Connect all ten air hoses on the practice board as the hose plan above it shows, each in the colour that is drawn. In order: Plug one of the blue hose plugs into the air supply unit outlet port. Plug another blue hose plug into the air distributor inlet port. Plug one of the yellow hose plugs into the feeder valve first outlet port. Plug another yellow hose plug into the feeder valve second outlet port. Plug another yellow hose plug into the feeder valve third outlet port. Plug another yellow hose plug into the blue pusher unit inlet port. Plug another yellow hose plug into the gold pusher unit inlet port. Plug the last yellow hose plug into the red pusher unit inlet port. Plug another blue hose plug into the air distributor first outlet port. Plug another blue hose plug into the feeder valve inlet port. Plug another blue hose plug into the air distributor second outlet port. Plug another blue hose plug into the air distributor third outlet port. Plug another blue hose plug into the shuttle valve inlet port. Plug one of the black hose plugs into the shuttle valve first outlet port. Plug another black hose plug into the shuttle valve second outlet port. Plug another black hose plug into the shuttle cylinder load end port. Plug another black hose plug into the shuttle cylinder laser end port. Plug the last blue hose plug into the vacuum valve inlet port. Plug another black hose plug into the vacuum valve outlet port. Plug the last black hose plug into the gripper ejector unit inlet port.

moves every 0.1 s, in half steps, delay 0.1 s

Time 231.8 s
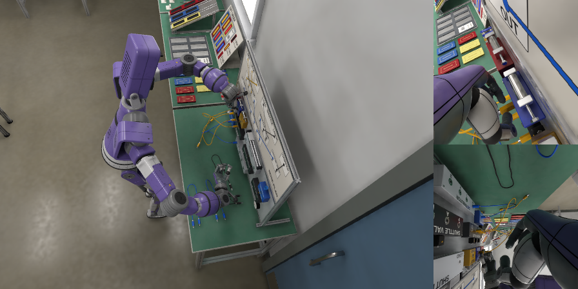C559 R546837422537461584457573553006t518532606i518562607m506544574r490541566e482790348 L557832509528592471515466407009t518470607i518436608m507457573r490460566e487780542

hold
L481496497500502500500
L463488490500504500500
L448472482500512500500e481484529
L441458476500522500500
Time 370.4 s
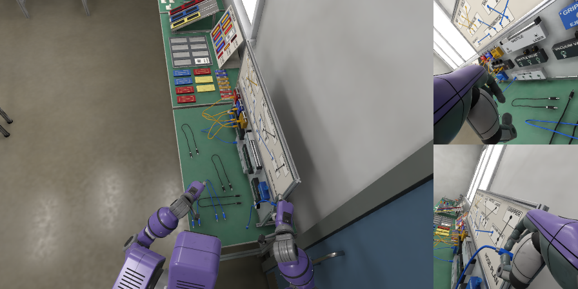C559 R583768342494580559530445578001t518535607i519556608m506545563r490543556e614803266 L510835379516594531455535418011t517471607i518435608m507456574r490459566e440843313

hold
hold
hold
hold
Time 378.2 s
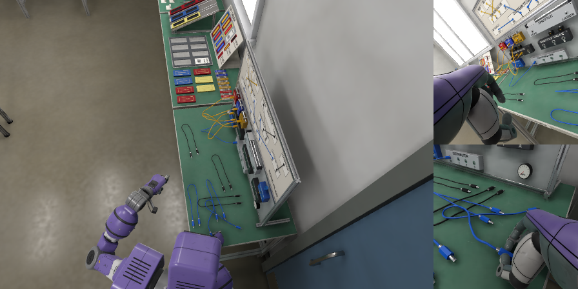C559 R528894341476587543588500548001t519535607i519556608m506545563r490543556e558852244 L465831384516594531455535418011t517471607i518435608m507456574r490459566e406830298

Rt500498500i500502500
Rt500497500i500503499
Rt500497500i499503500
Rt500493501i499508500m500499504r500499503
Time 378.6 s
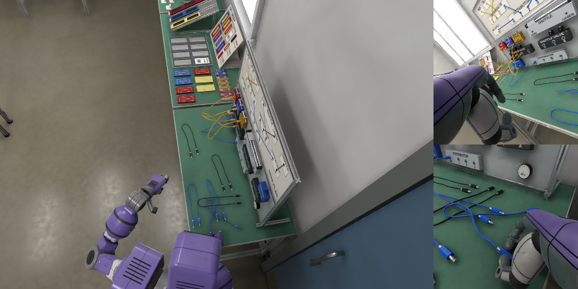C559 R528894341476587543588500548005t519532607i519559608m506545563r490543556e558852244 L465831384516594531455535418011t517471607i518435608m507456574r490459566e406830298

Rt499495500m500499506r500498506
Rt499498499m500500506r500498508
Rm500500506
Rm500499505r500499504
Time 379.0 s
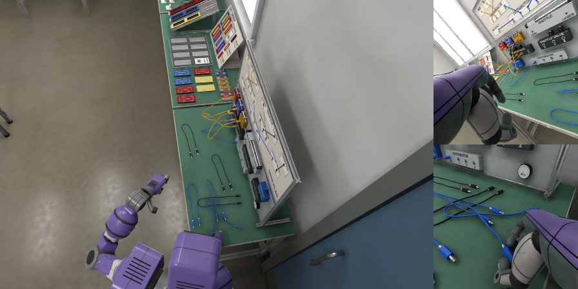C559 R528894341476587543588500548013t518528607i518566608m506544569r490541563e559852244 L465831384516594531455535418011t517471607i518435608m507456574r490459566e406830298

Rm500499504
hold
Rr500500501
hold
R499490501
R500470503
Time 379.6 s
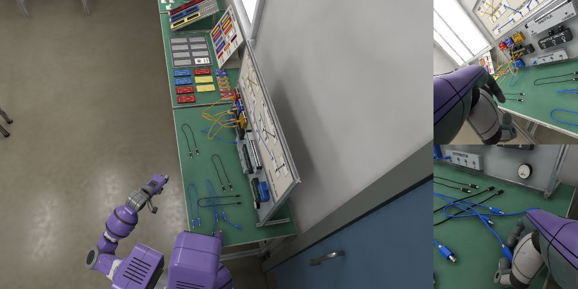C559 R528894341476587543588500548012t518528606i518566608m506543574r490540566e559852244 L465831384516594531455535418011t517471607i518435608m507456574r490459566e406830298

R501446501
R503424500e508498512
R503412497
R503408497
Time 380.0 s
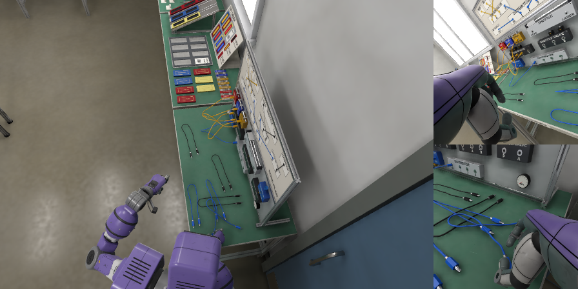C559 R529883341476587543588500548012t518528606i518566608m506543574r490540566e559852245 L465831384516594531455535418011t517471607i518435608m507456574r490459566e406830298

R501414499e498496526
R500440497
R503464497
R501486499
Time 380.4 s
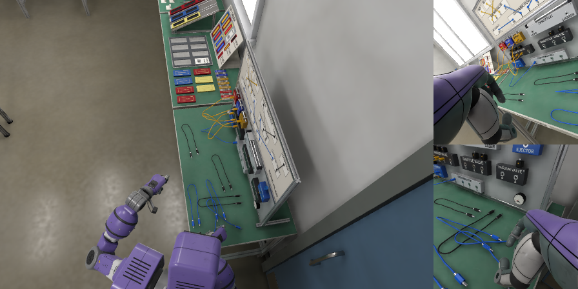C559 R529866340476587543587500548012t518528606i518566608m506543574r490540566e559852250 L465831384516594531455535418011t517471607i518435608m507456574r490459566e406830298

R500496500
hold
hold
B500501499
B499505495
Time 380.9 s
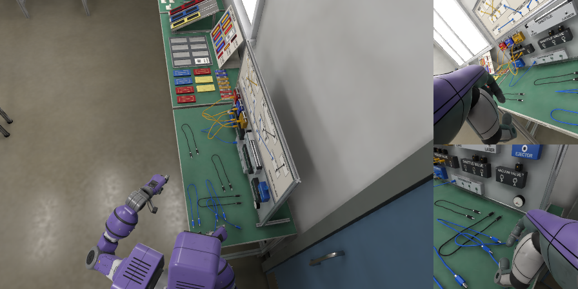C559 R529864340476587543588500548012t518528606i518566608m506543574r490540566e559852250 L465831384516594531455535418011t517471607i518435608m507456574r490459566e406830298

B497512489
B495519483
B494525477
B494529473
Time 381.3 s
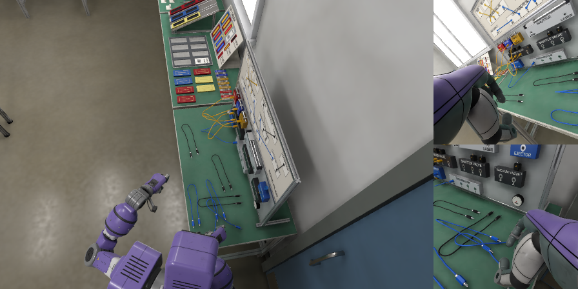C559 R528864340477587543589500546012t518528606i518566608m506543574r490540566e554852249 L464831386517594530453535419011t517471607i518435608m507456574r490459566e403830301

B493532470
B492534468
B492535468
B493534468
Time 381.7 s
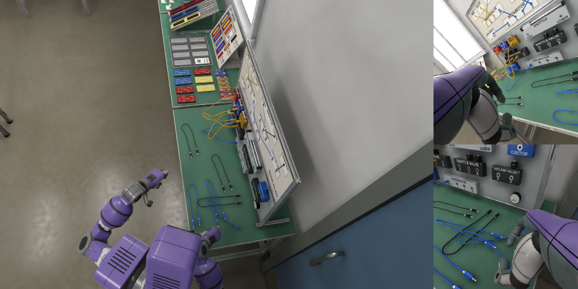C559 R521864340481587545593500538012t518528606i518566608m506543574r490540566e540852247 L463831391520594528446535424011t517471607i518435608m507456574r490459566e394830312

B493531471
B494527474
B495523478
B496518483
